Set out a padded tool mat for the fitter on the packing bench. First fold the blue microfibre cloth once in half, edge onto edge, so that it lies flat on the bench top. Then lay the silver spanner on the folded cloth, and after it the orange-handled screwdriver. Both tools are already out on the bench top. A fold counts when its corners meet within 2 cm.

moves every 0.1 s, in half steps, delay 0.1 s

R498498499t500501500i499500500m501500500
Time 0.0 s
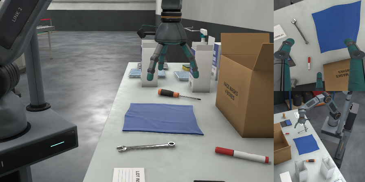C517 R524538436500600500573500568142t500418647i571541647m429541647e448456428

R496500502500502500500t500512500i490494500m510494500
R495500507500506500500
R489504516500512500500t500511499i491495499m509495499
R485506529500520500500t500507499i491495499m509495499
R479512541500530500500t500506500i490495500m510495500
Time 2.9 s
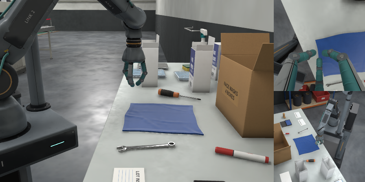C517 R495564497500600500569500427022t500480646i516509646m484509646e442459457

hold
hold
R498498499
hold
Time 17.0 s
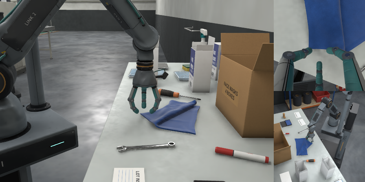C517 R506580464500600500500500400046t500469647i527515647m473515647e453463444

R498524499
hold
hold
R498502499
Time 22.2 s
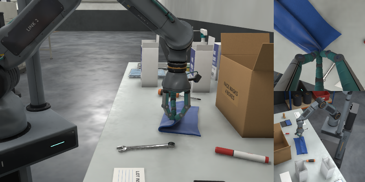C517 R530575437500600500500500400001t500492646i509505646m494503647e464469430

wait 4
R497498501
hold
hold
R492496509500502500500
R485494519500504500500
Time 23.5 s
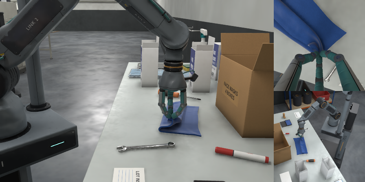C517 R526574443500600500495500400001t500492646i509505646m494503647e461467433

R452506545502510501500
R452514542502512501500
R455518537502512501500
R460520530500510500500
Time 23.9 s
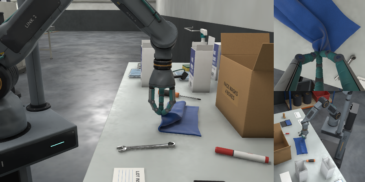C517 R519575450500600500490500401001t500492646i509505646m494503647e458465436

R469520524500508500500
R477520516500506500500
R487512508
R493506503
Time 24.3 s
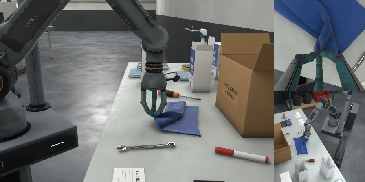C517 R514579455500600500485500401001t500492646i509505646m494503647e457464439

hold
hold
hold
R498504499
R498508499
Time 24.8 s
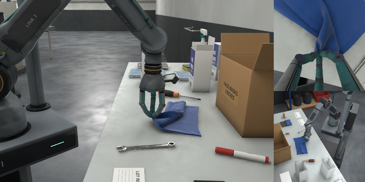C517 R513580455500600500484500401001t500492646i509505646m494503647e457464440

R498512499
R498512499
R498508499
R498504499
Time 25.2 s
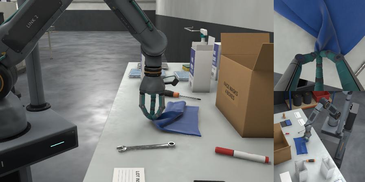C517 R513583456500600500484500401001t500492646i509505646m494503647e458465440

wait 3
Rt500518489i476486482m524486480
Rt500505495i489494492m510495491
Rt500491500i505503499m493505498
Rt500486501i510506500m487508500
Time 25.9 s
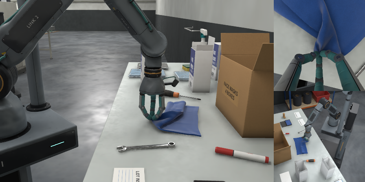C517 R513583456500600500484500401003t500491646i510505646m493503647e458466440

Rt500485501i512507500m485509500
Rt500490501i509506501m489507501
Rt500497500i504502501m496503501
Ri500500501m500500501
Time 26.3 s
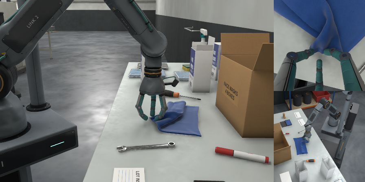C517 R513583456500600500484500401032t500476647i520512646m480512646e458466440

Rt500504499i496498499m504497499
Rt500510497i489494495m511493495
Rt500512495i487492493m513492493
Rt500507498i492496497m507496497
Rt500501500i499500500m501500500
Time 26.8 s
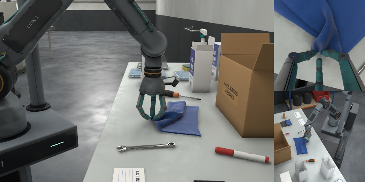C517 R513583456500600500484500401013t500484644i512507643m488507643e458466440

Rt500490504i511506505m489506505
hold
hold
hold
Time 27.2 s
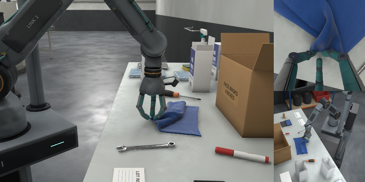C517 R513583456500600500484500401026t500478646i518510646m482510646e458466440

hold
hold
R498486499t500505498i495498498m505498498
R498474499t500513495i485492493m515492493
R498456499t500520490i477487486m523487486
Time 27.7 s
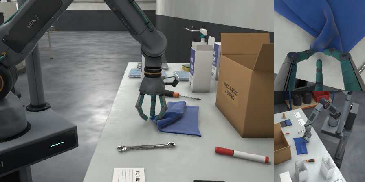C517 R513582456500600500484500401026t500479646i518510645m482510645e457465440

R500440500t500518491i478487486m522487486
R505422506500498500500t500491504i509505506m491505506
R513414516500494500500t500488506
R528432537500480500500
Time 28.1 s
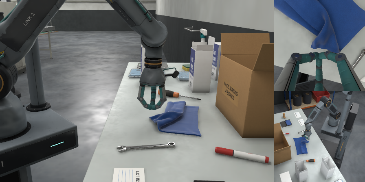C517 R513573456500600500484500401000t500491641i506503640m494503640e453462439

R545460558500466500500i506504503m494504503
R558486574500456500500
R565498586500454500500
R566502587500452500500
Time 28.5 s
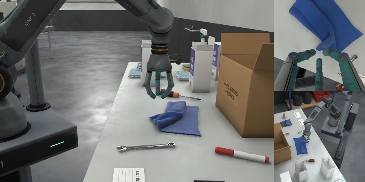C517 R522565467500600500505500400023t500480646i517510647m483510647e457466445

R566502587500452500500
R565506586501452498500
R561510584501454498500
R553522575501458498500
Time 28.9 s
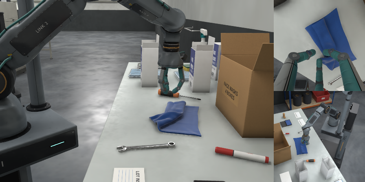C517 R533565482500600499533500406024t500480646i517510647m483510647e466479454

R540530565503462499500
R527530545503472499500
R514524529501482498500
R505512513500490500500
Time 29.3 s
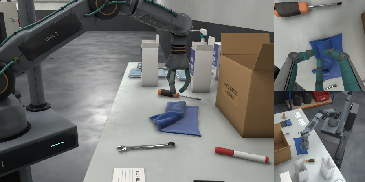C517 R540570493500600500552500415024t500480646i517510647m483510647e472490460

R501504506
hold
hold
hold
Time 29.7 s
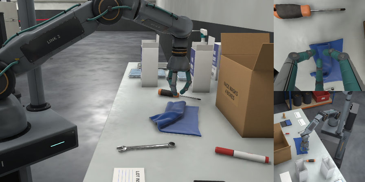C517 R541572494499600500555500417024t500480646i517510647m483510647e472491460

R499504497501504498500
R499510497501508498500
R501522496500514500500
R501530496500516500500
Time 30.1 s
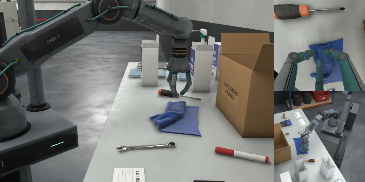C517 R541574494500600500552500414024t500480646i517510647m483510647e472491460

R501532496500514500500
R498526496500510500500
R498524496500506500500
R499522497
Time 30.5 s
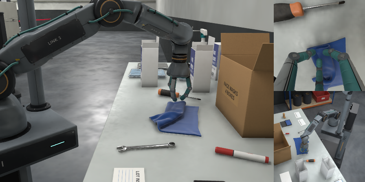C517 R541579494500600500545500411024t500480646i517510647m483510647e473493460

R499522497
R498518499
R498510499
hold
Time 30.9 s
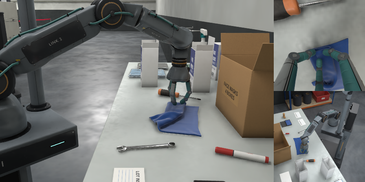C517 R541582494500600500545500411024t500480646i517510647m483510647e474495461

R498500499
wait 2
R499498497t500504500i496497500m504497500
R501498496
R502498494t500504500i496497500m505497500
R500498493t500505500i495497500m505497500
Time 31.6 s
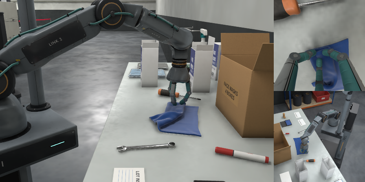C517 R541583493500600500545500411017t500483646i514508647m485508647e474495461

R500498493i495498500m505497500
Rt500505501i495498500m505497500
R501498496t500505500i494497499m506497499
Rt500505500m506497499
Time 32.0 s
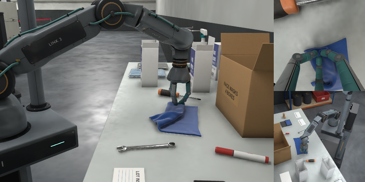C517 R542583493500600500545500411007t500488647i510505647m490505647e474495460

Rt500506499i494497499m506497499
R499500497t500507499i494497499m507497499
Rt500502499i493496499m503499498
Rt500506497i493496496m508496496
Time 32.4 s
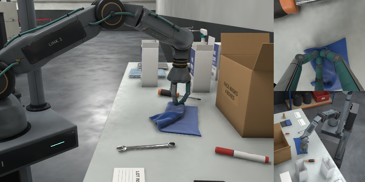C517 R542583492500600500545500411004t500490648i509505648m491505649e474495460

Rt500511494i487493492m514492492
Rt500515493i483490489m519490489
Rt500516492i482490488m519490488
R498498499
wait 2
R501490498
R503480499
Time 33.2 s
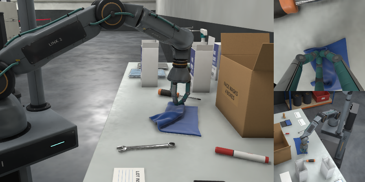C517 R542583492500600500545500411002t500491648i508505648m492504648e474495460

R504470501
R504464501
R504464501
R503468499
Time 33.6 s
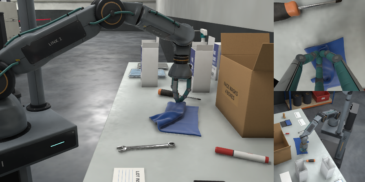C517 R543577493500600500545500411002t500491648i508505648m492504648e474494460

R501480498
hold
R498496499
hold
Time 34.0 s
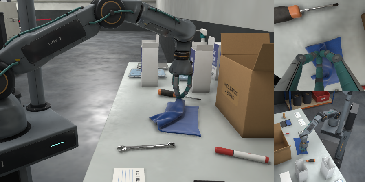C517 R543575493500600500545500411002t500491648i508505648m492504648e474494460

hold
R503488499t500518490i477487484m523487484
R510476500500496500500t500519489i476486483m524486483
R523464502501494498500
R533462501501490498500m525486482
R543480498502490494500
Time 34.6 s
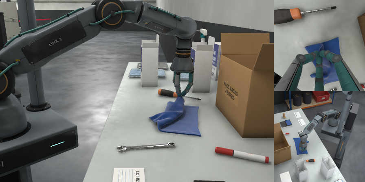C517 R545572493500600500547500412002t500492648i508504648m492504648e475495460

R548504494503490492500t500519489
R546526493504490491500
R538536495503490492500
R528536495502492494500i476486482
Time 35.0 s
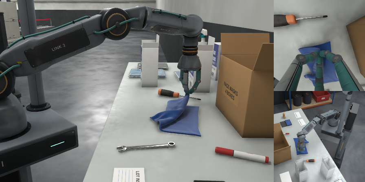C517 R554572493504600502553500415001t500492648i508505648m492504648e480506459

R519530496501494496500
R509518497
R504508498501498498500
hold
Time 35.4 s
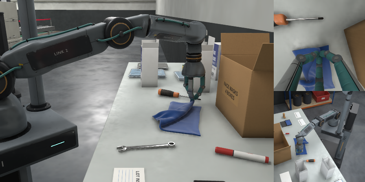C517 R558577492506600502555499417001t500492648i508505648m492504648e481510459

hold
hold
R498502499
R500508500
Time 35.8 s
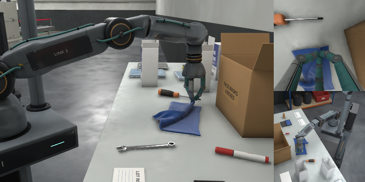C517 R558577492506600503556499417001t500492648i508505648m492504648e482510459

R503518499501500498500
R506522499
R506522499
R506518499
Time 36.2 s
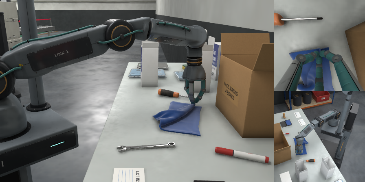C517 R559581492507600503556499417001t500492648i508505648m492504648e482512459

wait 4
Ri477486483m524486483
Rt500512492i484491488m517491488
Rt500499497i498499495m503499495
Rt500491499i507504498m493505498
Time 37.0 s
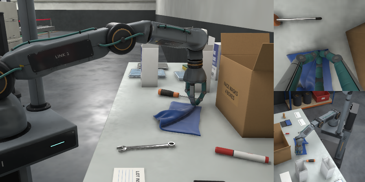C517 R560583492507600503556499417002t500491647i508505648m492504648e483514459

Rt500490500i509505499m491506499
Rt500489500i510506500m490506500
Rt500495501i505503501m494503501
Rt500499500m497502501
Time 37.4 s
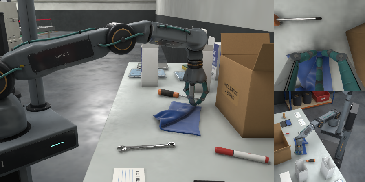C517 R560583492507600503556499417022t500480646i516509646m484509646e483514459

hold
hold
Rt500501500
Rm499500501
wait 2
R499488497501500498500t500494500i505503500m494503500
R502476497501500496500t500493500m492504500
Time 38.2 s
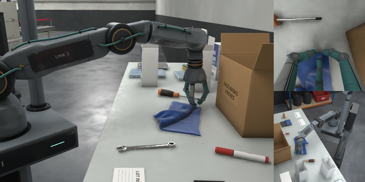C517 R560582492507600503556499417025t500480647i518510647m482510647e483514459

R503460495503500492500i505503500m492504500
R501446496503500492500m497502500
R495424497503500492500m501500500
R483412493503502495500
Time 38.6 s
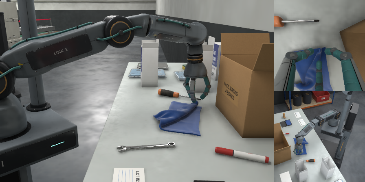C517 R560576492511599505556498417037t500474647i522513647m476514647e481509459

R457422475501508498500
R427446452499516504500
R403472433499522509500
R394488424499524509500
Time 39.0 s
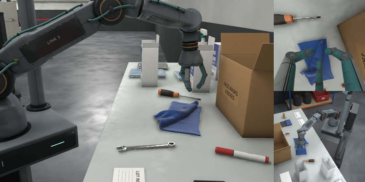C517 R550563486511599504549498413036t500474647i523513647m478513647e472486453

R391498422498524510500
R392502420498524510500
R391502422496524512500
R394502422496524512500
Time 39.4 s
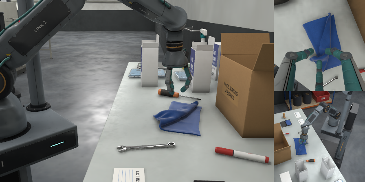C517 R534564474507600502538500407036t500474647i523513647m478513647e463472448

R402500430498522510500
R417502440497520508500
R439500455498514506500
R458500469498510506500
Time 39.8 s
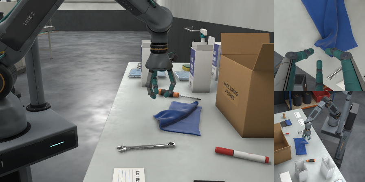C517 R516564461502600501524500403036t500474647i523513647m478513647e451460440

R478498482
hold
R497498498
hold
hold
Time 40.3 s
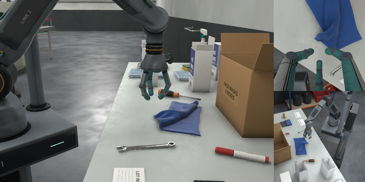C517 R514564459500600500522500402036t500474647i523513647m478513647e450459439

R497500501498498499500t500505500i495497500m505497500
R498502503495494497500
R498506506492486494500t500505500m505497500
R498508510487480491500t500503499i496498498m504498498
R497512515484472489500t500508497i490494495m510494495
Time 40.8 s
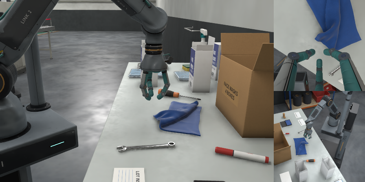C517 R514565460501600498525497403026t500479647i518511647m482511647e450459440

R496516519480468486500t500503499i496498498m504497498
R496518519476464486500t500506498i492495497m508495497
R495518521476464486500t500497502i505503503m495503503
R495518521476464486500i505503503
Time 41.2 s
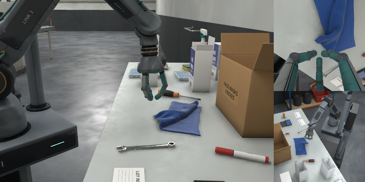C517 R514568463511598485544482412011t500485645i511506643m489506644e448460447

R494518520477464484500
R495518518477464484500t500498501
R495518518477464484500t500499500
R497516518480466486500
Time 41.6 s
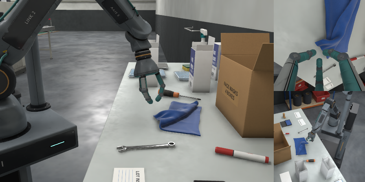C517 R513571466524594476559466427022t500481647i517510647m483510647e446461453

R496514517481472489500
R498510510487480491500
R498506506492486494500
R499502502495492497500
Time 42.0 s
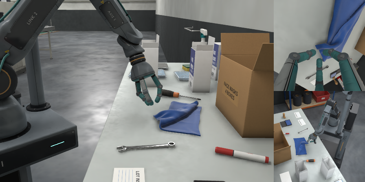C517 R513574469535589471567455442023t500481646i517510647m483510647e446462456

hold
hold
hold
hold
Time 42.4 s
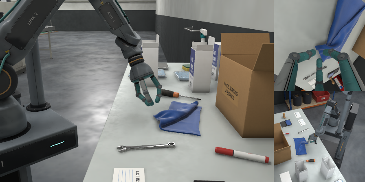C517 R513574469536588470568453444023t500481646i517510647m483510647e445462457

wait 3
R499498497
hold
hold
R498498496503504499500t500488500i510506500m490506500
R499498494504508501500
R500498493506516502500
R501498491509522504500
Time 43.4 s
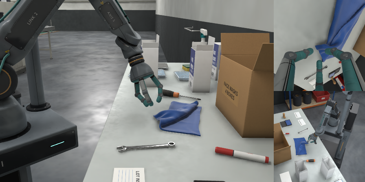C517 R513574469535589470566454440043t500470647i525515647m475515647e446462456

R502498490514530505500
R504498488517536504500
R503498485518542505500
R503498485518542505500
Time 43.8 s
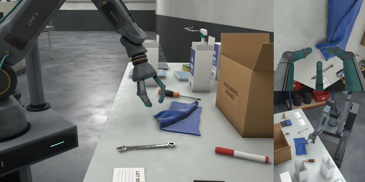C517 R514574467527592472555461427046t500469646i527516647m473515647e447462455

R503498485518542505500
R503496485518542505500
R503496485518542505500
R505496486518542505500
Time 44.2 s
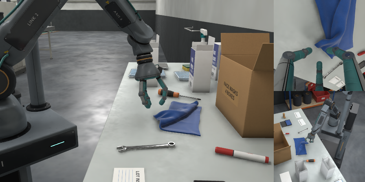C517 R514574465516596477533473409046t500469646i527516647m473516647e450463451

R503498485518542505500
R503498485518542505500
R503498485518542505500
R503498485518542505500
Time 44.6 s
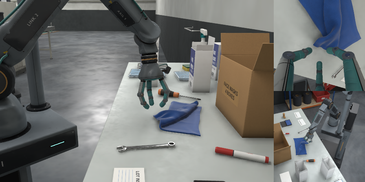C517 R515574463509598483512482402046t500469646i527516647m473516647e452463448

R503500485518542505500
R502500487517542504500
R501500488517542504500
R501504488517538504500
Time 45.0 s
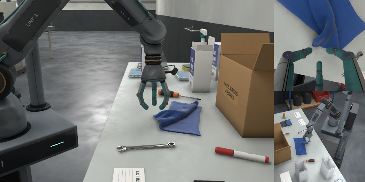C517 R515574461503600493484494402046t500469646i527516647m473516647e454464444

R501514488514530505500
R501528488509520504500
R501542491506512502500
R499548494
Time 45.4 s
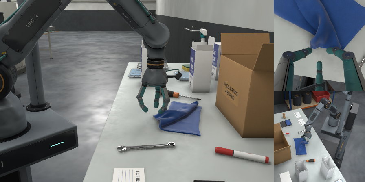C517 R515579459500600500469500405046t500469646i527516647m473516647e458466441

R499542497
R498532499
hold
hold
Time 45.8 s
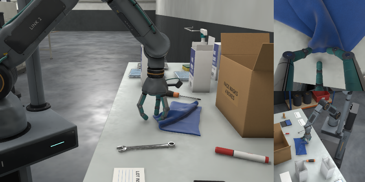C517 R515585459500600500468500405046t500469646i527516647m473516647e460468442

hold
R499502497t500505500i496498500m504497500
R503502495
R505502493m504497500
